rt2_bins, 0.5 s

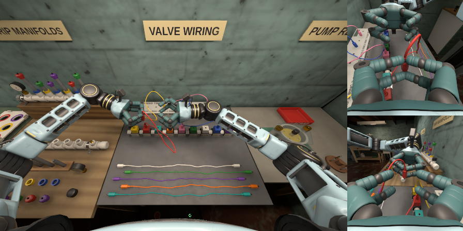R 449 65 243, -5 100 -1, 100 5 0, 38, tips 19 -27 112, 19 27 112, -19 27 111, -19 -27 112. L 442 121 214, -22 -89 -40, -97 20 10, 1, tips 18 8 107, 19 -9 107, -19 -5 109, -19 5 109. Base. Head 0 49. Camera 132 1 589, 66 0 -75, 0 -100 0

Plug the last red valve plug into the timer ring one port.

0 128 130 128 128 128 128 167 128 128 128 128 128 128 128 128 128 128 128 128 130 127 133 120 118 116 255 128 128 128 128 128 128 128 128 128 128 128 128 128 128 128 128 128
